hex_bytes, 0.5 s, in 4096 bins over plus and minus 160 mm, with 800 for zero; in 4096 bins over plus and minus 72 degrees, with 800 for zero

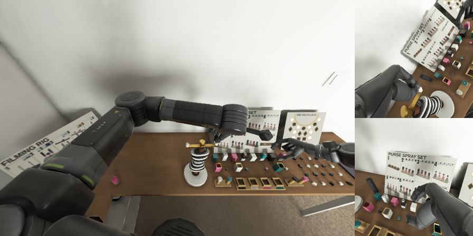R 510 534 335, -57 82 1, 3 0 100, 41, tips 14 19 124, 24 75 125, 6 74 125, -10 41 66, -22 40 59. L 174 415 323, -13 99 -1, -37 -6 -93, 0, tips 15 -44 124, 23 -50 126, 6 -50 125, -10 -40 64, -21 -39 57. Base. Head 15 42. Camera 1497, 0 66 75, 100 0 0

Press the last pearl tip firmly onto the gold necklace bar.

80080080080080080093080080080080080080080080080080080080080080080080F7F289F800800800FFF7EE87E8378047EC81680F7D18248018027DE7FF7F27D6800800800800800
